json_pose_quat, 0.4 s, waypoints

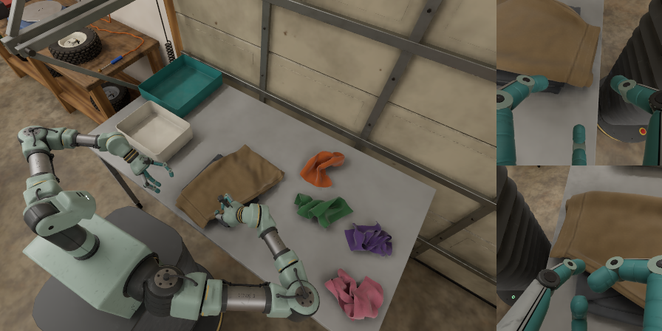R 378 -139 935, 0 74 -67, 87 -34 -37, 10, tips 0 0 147, 17 9 109, -17 10 108. L 375 144 935, 0 -74 -67, -86 -34 38, 85, tips 0 51 146, 44 -25 147, -44 -25 147. Base. Camera 32 -476 1959, 49 28 -83, 49 -87 0
{"right": {"position": [0.378, -0.139, 0.935], "rotation": [0.351, -0.792, -0.456, -0.205], "gripper": 0.010, "thumb": [0.000, 0.000, 0.147], "index": [0.017, 0.009, 0.109], "middle": [-0.017, 0.010, 0.108]}, "left": {"position": [0.375, 0.144, 0.935], "rotation": [0.355, 0.793, -0.452, 0.200], "gripper": 0.085, "thumb": [0.000, 0.051, 0.146], "index": [0.044, -0.025, 0.147], "middle": [-0.044, -0.025, 0.147]}, "base": [0.000, 0.000, 0.000]}

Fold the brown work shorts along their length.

{"right": {"thumb": [0.000, 0.001, 0.146], "middle": [-0.017, 0.010, 0.109]}, "left": {"rotation": [0.355, 0.793, -0.452, 0.201]}, "base": [0.004, 0.025, -0.097]}
